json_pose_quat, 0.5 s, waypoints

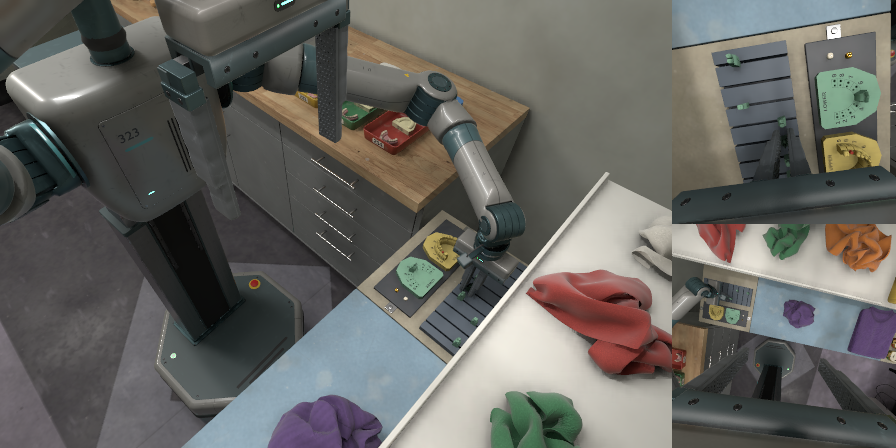R 520 -55 650, 0 0 -100, 0 -100 0, 128. L 664 361 32, 0 0 -100, -100 8 0, 13. Base. Camera 750 -243 914, -41 48 -77, 76 65 0
{"right": {"position": [0.520, -0.055, 0.650], "rotation": [0.001, 1.000, 0.000, -0.001], "gripper": 0.128}, "left": {"position": [0.664, 0.361, 0.032], "rotation": [0.002, 0.678, -0.735, 0.000], "gripper": 0.013}, "base": [0.000, 0.000, 0.000]}

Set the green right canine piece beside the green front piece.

{"right": {"rotation": [0.000, 1.000, 0.000, -0.001]}, "left": {"position": [0.660, 0.359, 0.054], "rotation": [0.002, 0.687, -0.726, 0.000], "gripper": 0.008}}
